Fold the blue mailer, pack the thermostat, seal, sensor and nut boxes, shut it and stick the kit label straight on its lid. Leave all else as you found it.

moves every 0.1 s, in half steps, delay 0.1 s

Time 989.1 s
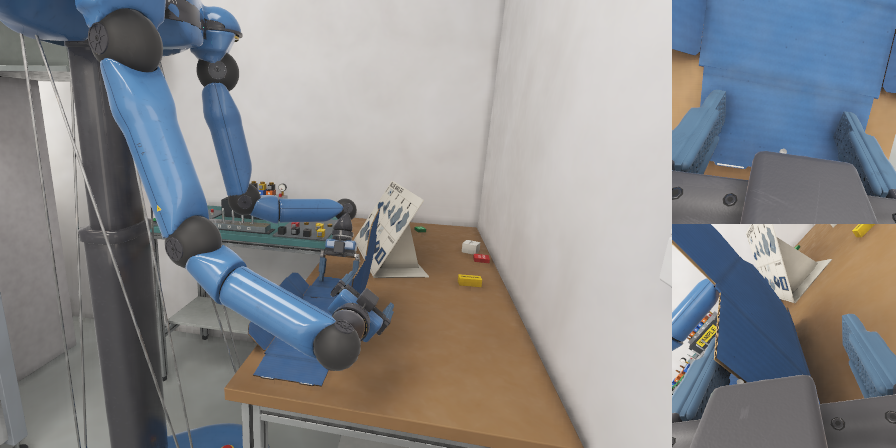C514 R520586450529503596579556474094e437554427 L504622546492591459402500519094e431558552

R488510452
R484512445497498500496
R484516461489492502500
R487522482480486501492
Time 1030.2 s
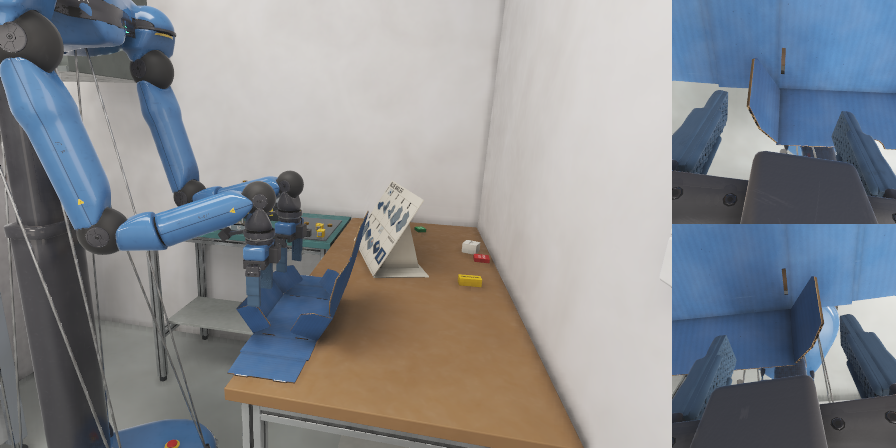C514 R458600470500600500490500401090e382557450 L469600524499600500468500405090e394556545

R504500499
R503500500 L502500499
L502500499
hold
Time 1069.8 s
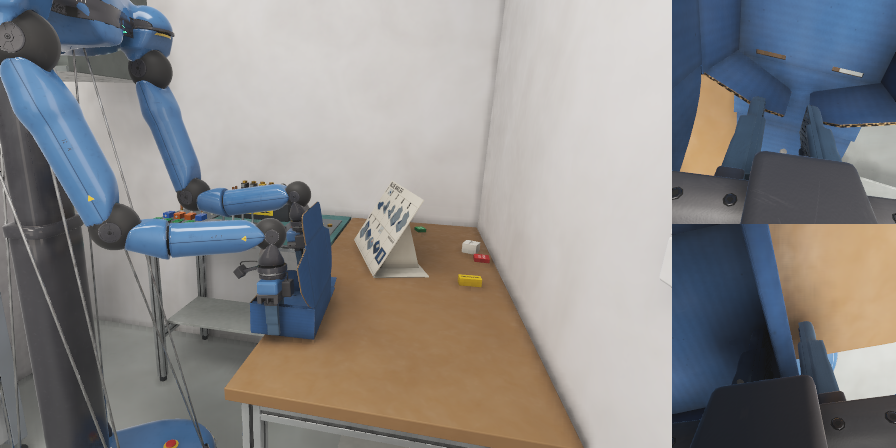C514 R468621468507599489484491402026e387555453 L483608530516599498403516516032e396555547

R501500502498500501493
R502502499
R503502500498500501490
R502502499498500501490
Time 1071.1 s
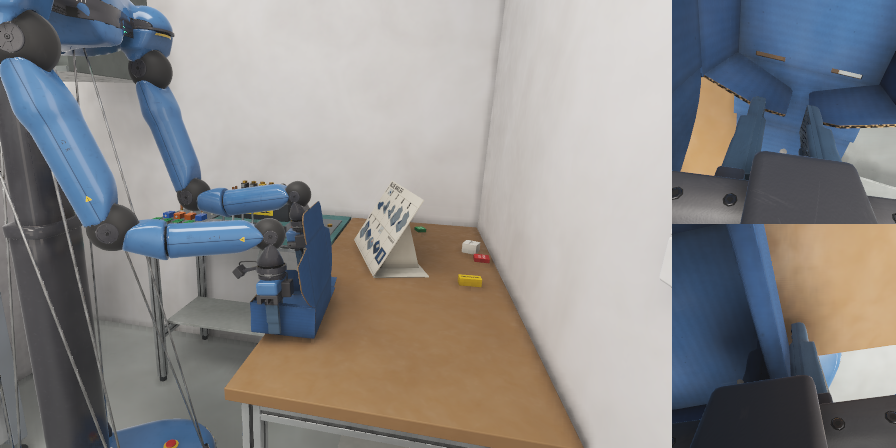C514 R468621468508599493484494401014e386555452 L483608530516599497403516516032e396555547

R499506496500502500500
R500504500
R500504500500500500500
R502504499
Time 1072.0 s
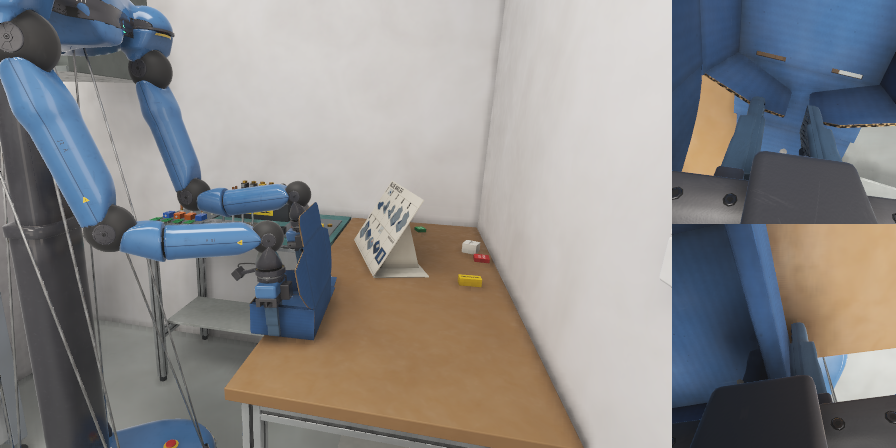C514 R467622468508600496484498401014e385555451 L483608530516599497403516516032e396555547

R503472500503500500500
R503452500
R501436502503500500500
R500430503
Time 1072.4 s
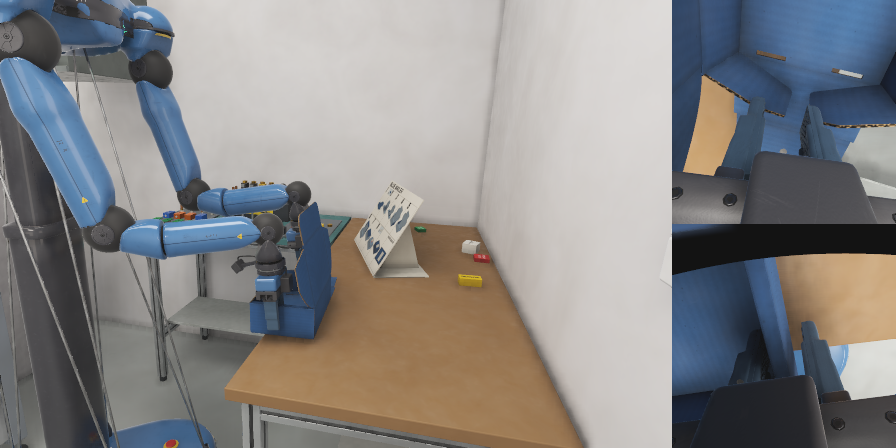C514 R468615468509600498484499401030e385556451 L483608530516599497403516516032e396555547

R501436504
R503454510
R503476516
R505492522
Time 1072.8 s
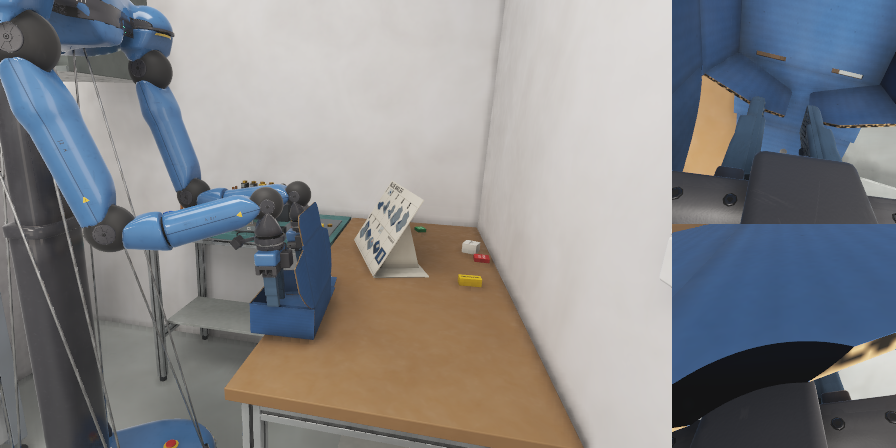C514 R468602470509600499484500401030e386555451 L483608530516599497403516516032e396555547

R508502522
R504508517
R501510510
R501506504
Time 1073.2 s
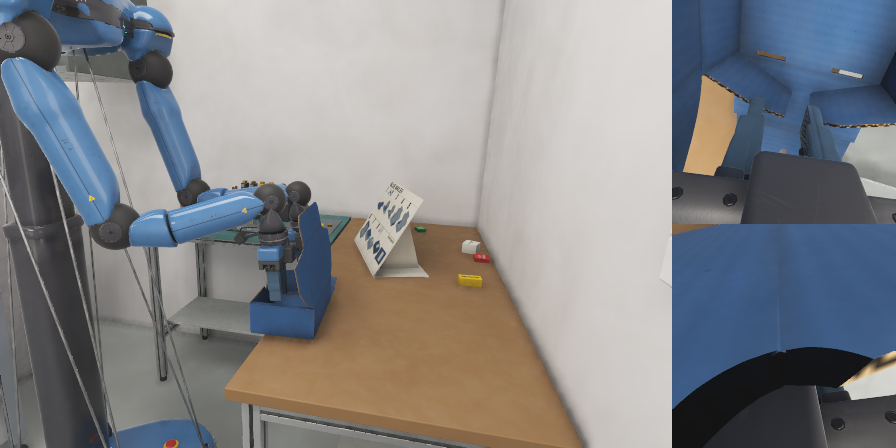C514 R468602474508600499484500401030e387555453 L484608530516599497403516516032e396555547

hold
hold
R502508499
R502514499
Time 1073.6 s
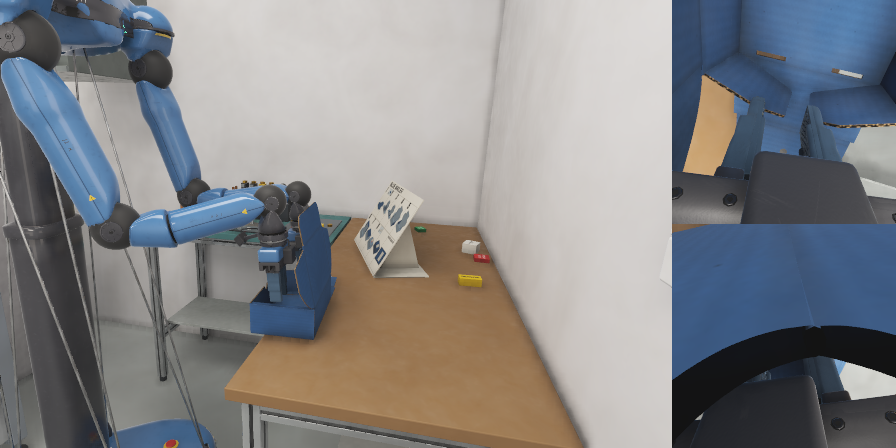C514 R468602475509600499484500401030e387555453 L483608530516599497403516516032e396555547

R502514499
R502510499
R502510499
R502512499
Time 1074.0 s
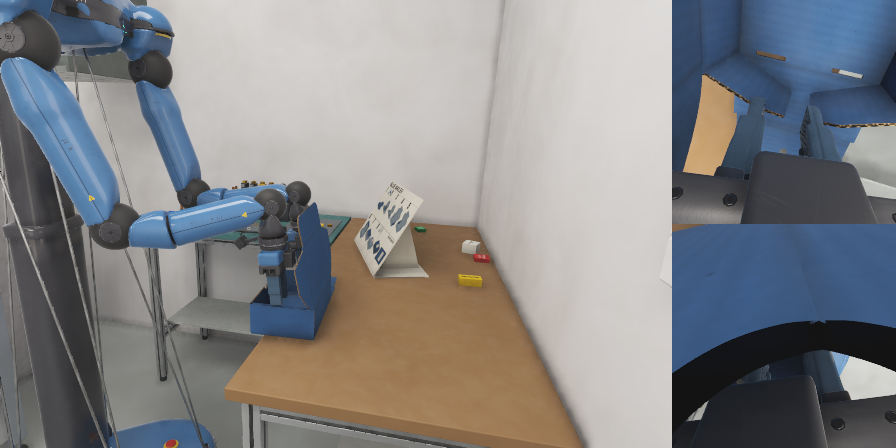C514 R468604474509600499484500401030e387555453 L483608530516599497403517516032e396555547

R502512499
hold
hold
R502508499 L491494502
R502506499 L485478507498498504500
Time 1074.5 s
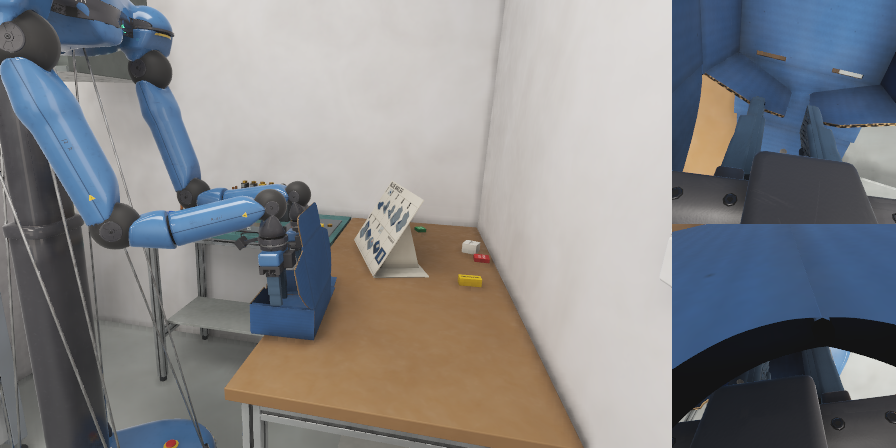C514 R468605474508600498484500401030e388555453 L483608530516599497403517516032e396555547

L488474510492492507500
L486480512484484509503
L486488512478480511503
L488492513478480514503
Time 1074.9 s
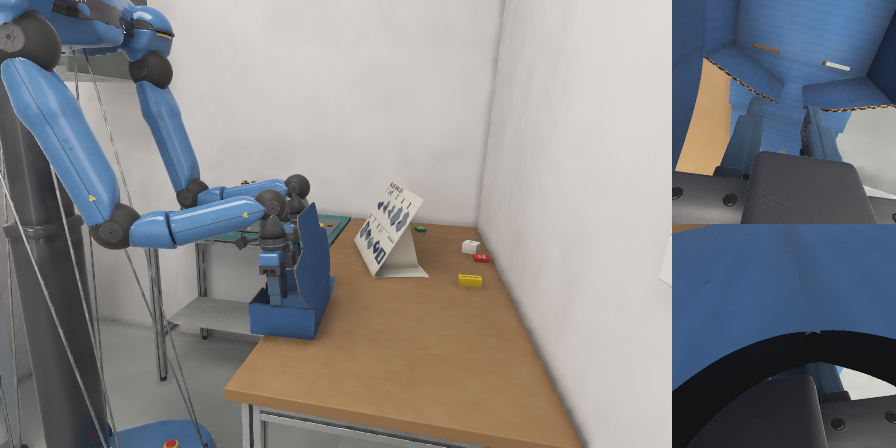C514 R468605474508600498484500401030e388555453 L480603532513599492401513509033e394556548

L490494513476480512503
L488494513476480512503
L486494512476480512495
L489492512478478511494
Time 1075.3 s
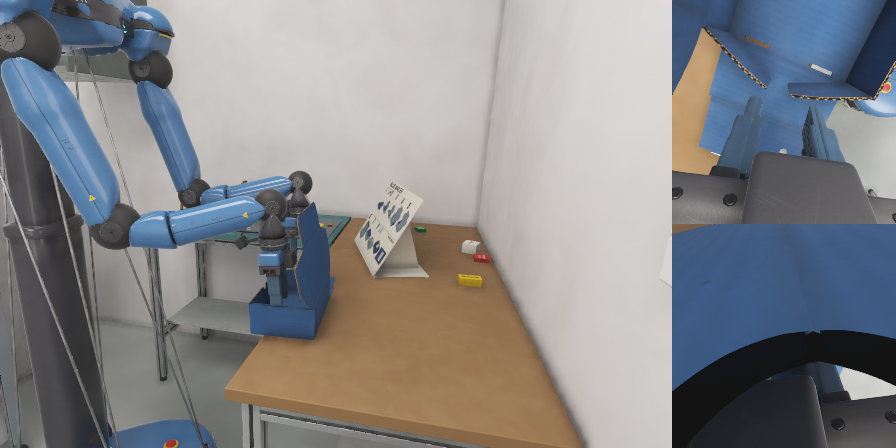C514 R468605474508600498484500401030e387555453 L477601535506597475400504492036e395556551

L489492512479478513500
L491492511478480514500
L491492511476480512500
L491492511478480511500
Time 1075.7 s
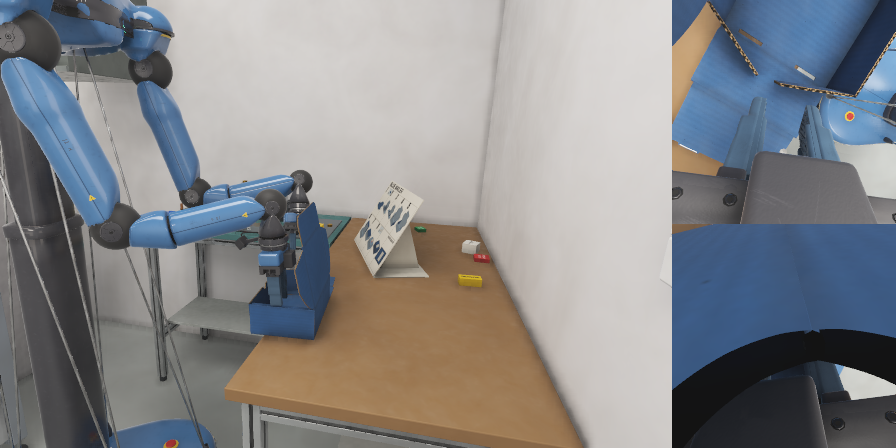C514 R468605474508600498484500401030e387555453 L475599538502592460403492476030e394556554

L491494511478480511500
L492494512476480512500
L490498513476480512500
L490502513478478511500
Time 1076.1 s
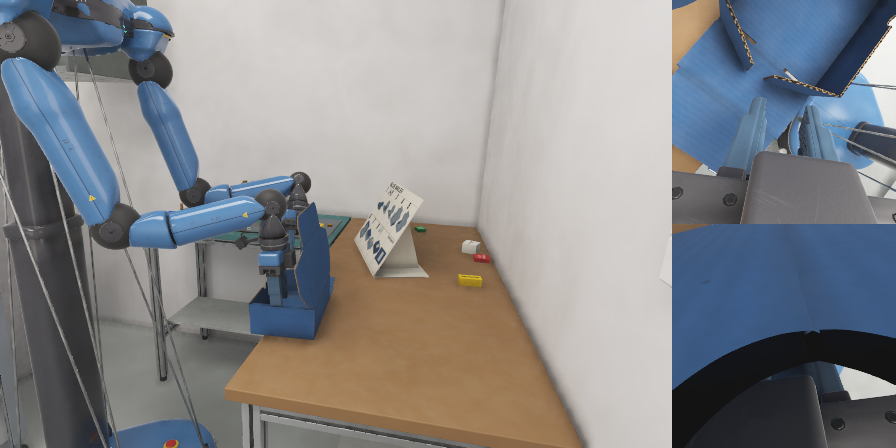C514 R468605474508600498484500401030e387555453 L472598541502583444409478464030e393556557

L492504512478478511500
L492502512478480511500
L490502513476480512500
L490504513476480512500
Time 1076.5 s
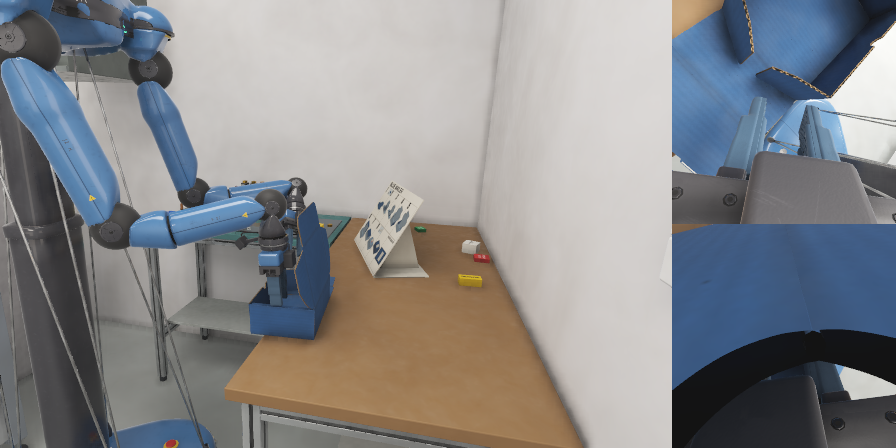C514 R468605474508600498484500401030e387555453 L470598544505573431419463455030e391556559

L492504515478480511500
L492502515478480511500
L493502514478478511500
L493502514478478511500
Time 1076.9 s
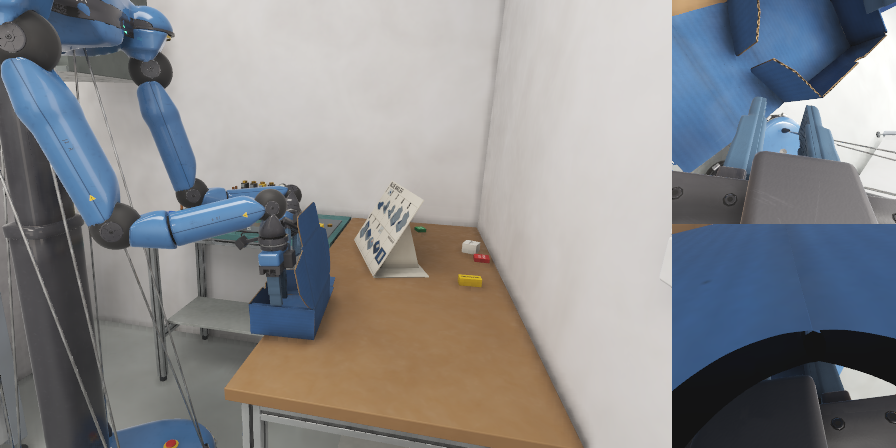C514 R468605474508600498484500401030e387555453 L468598547511560421430448451030e389557561

L490500513476480512500
L490500513476480512500
L492502515478480511500
L493502517478480511500
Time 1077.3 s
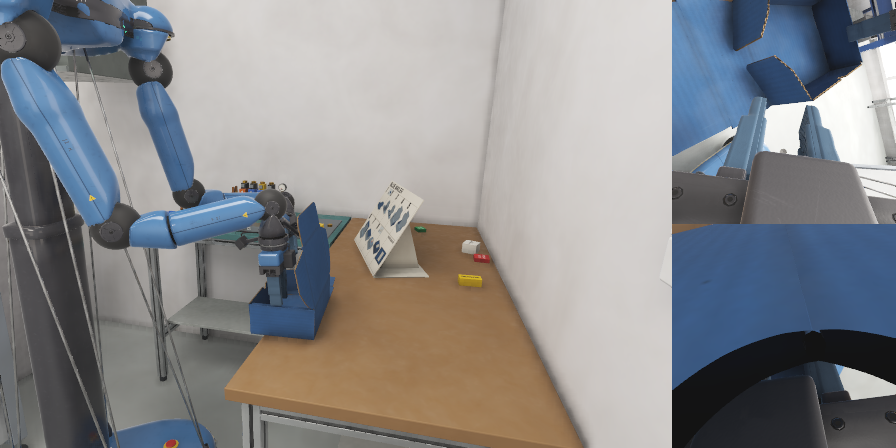C514 R468605474508600498484500401030e387555453 L466598550520546414444433451030e386557562

L493502519476480512500
L494502518478480511500
L496508511479478513500
L497514505478478514500
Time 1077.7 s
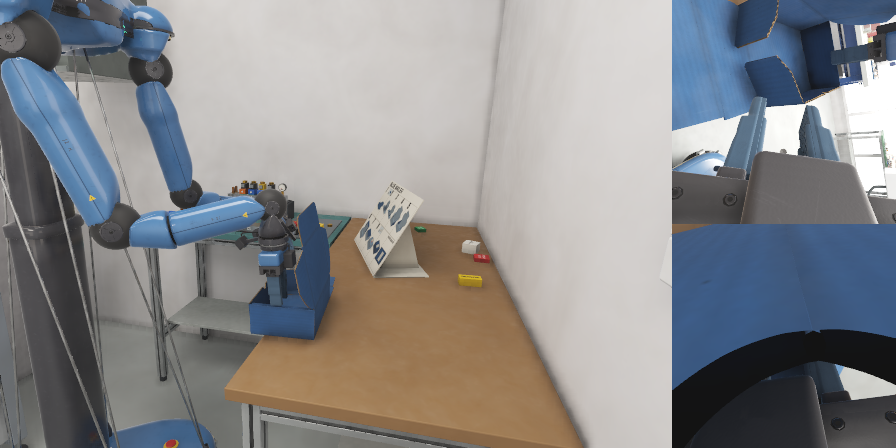C514 R468605474508600498484500401030e387555453 L464599554530533410457421456030e383558563

L498516504476480512500
L501516504478480511500
L500516503478480511500
L498516504478478511500
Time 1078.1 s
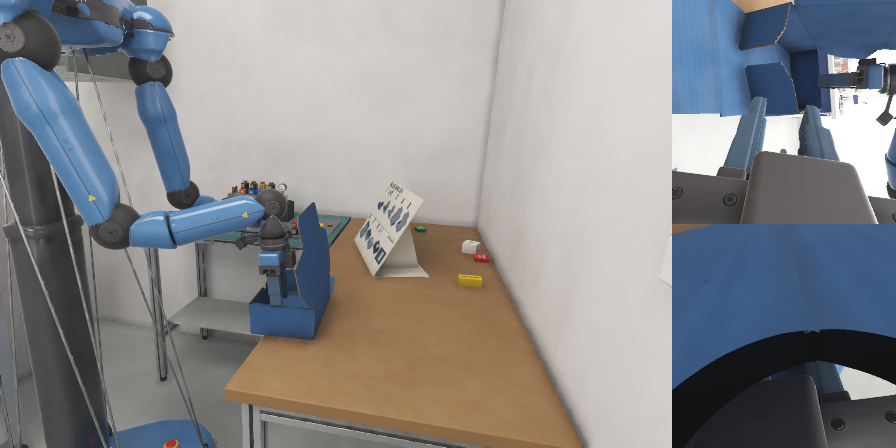C514 R468605474508600498484500401030e387555453 L463602556542521411472410466030e381558562

L498518504478478511500
L498518504478480511500
L500518506476480512500
L499518508476478512500
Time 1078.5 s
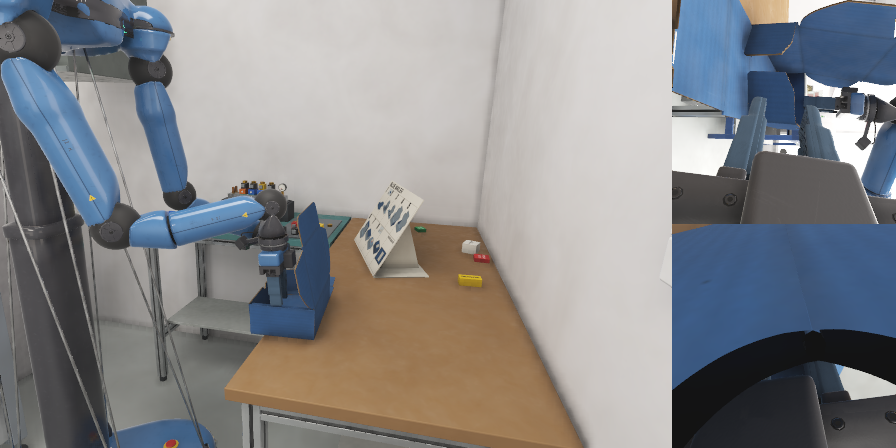C514 R468605474508600498484500401030e387555453 L463606557554510417485404479030e379558561

L498518507478478511500
L498518504479480510500
L500514503482484510500
L501510504488488508500
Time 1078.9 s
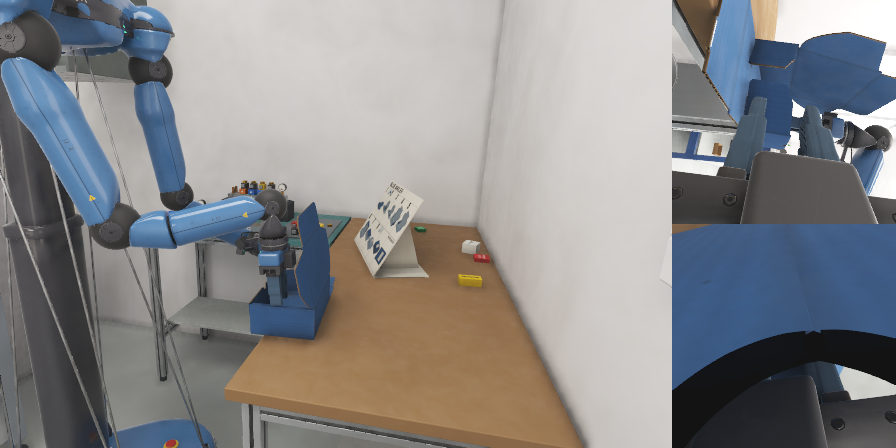C514 R468605474508600498484500401030e387555453 L462610558566501425496400494030e377559560

L501506502494494502500
hold
hold
hold
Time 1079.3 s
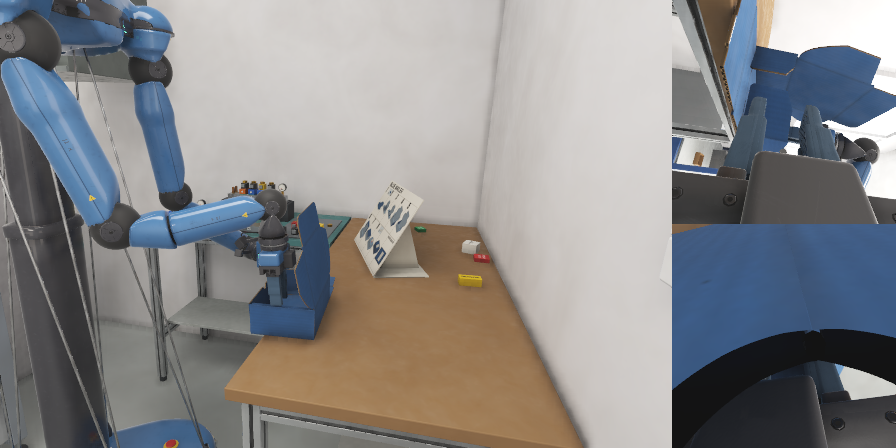C514 R468605474508600498484500401030e387555453 L462611559570499429499400500030e376559560

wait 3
L504500499
hold
hold
L500500500
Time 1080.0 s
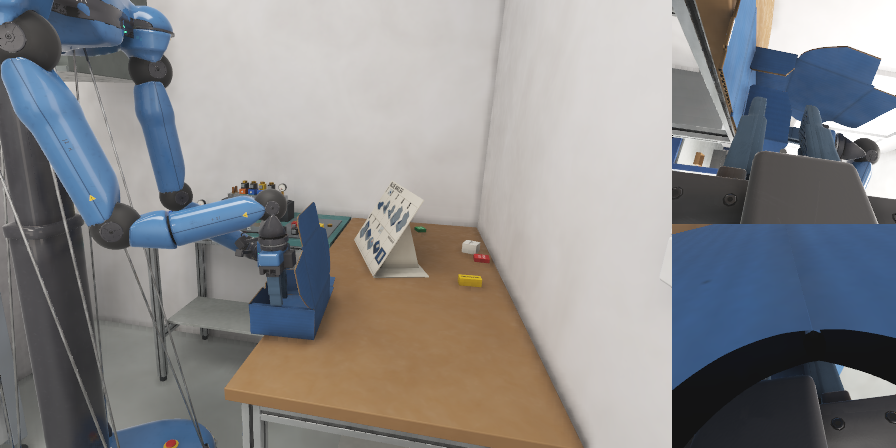C514 R468605474508600498484500401030e387555453 L462611558570499429499400500030e377559560

hold
R502504499 L500506500
Re499516498 L502514499e499514498
Re500526500 L502524499e497528497
Re500532500 L502530499e497534497
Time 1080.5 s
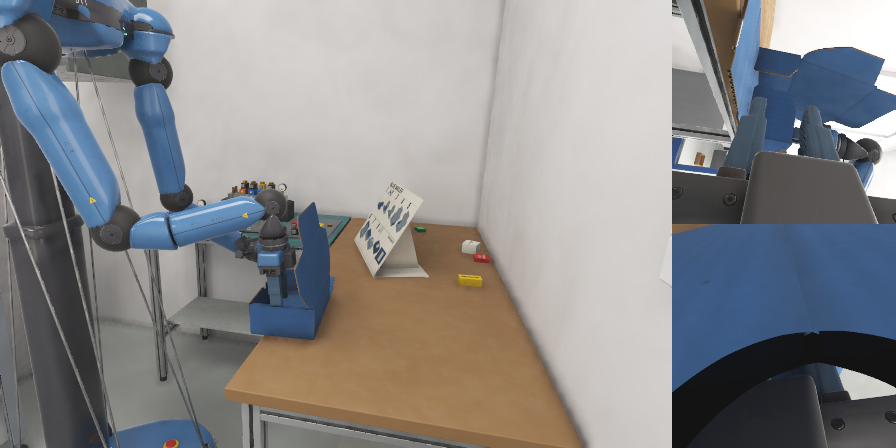C514 R468605474508600498484500401030e388556453 L462613558570499429499400500030e377560560

Re503532500 L500532500e499534498
Re503534500 L500532500e499534498
Re503530500 L500530500e499532498
R502506499e501524502 L502526499e500526500
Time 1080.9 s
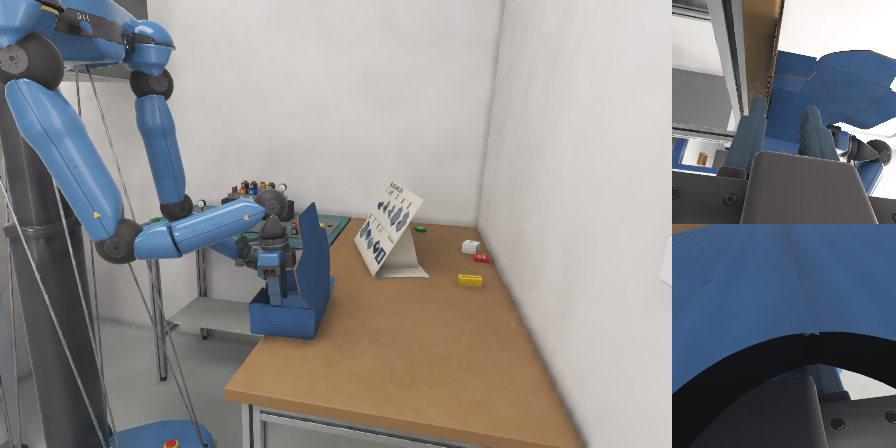C514 R468605474508600498484500401030e389563453 L462621558570499429499400500030e377567560

L502518499
Le500508500
hold
hold
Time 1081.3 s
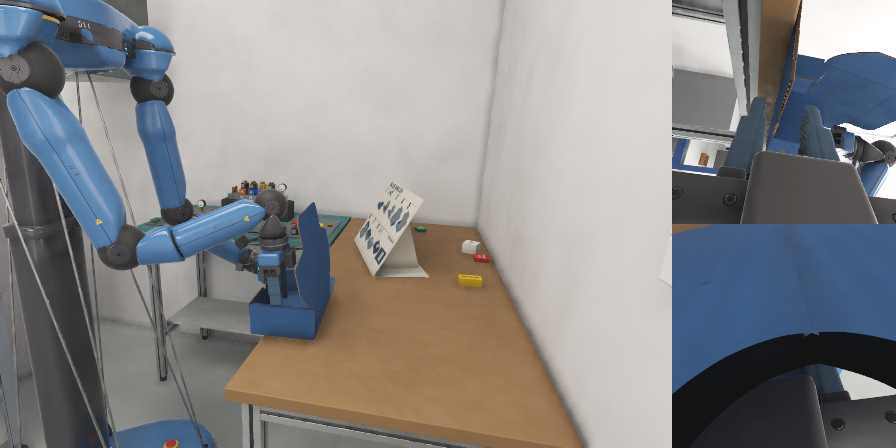C514 R468605474508600498484500401030e390566453 L462624558570499429499400500030e377571560

hold
hold
L509500498498498501503
L515502495500498503496
L522502489501496502500
